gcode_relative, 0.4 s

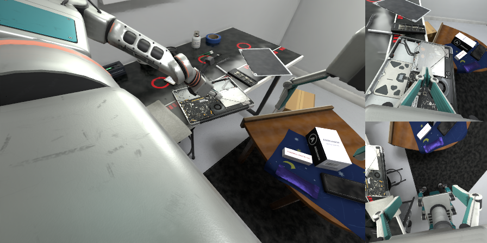R 493 47 254, 0 0 -100, 0 -100 0, 144. L 614 387 39, 70 -19 -69, -27 -96 0, 1. Camera 160 61 511, 38 50 -78, 80 -61 0

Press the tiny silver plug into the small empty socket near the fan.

T2 G91 G1 X3.8 Y-1.8 Z3.1 A0.3 B7.2 C-2.6 S0.0
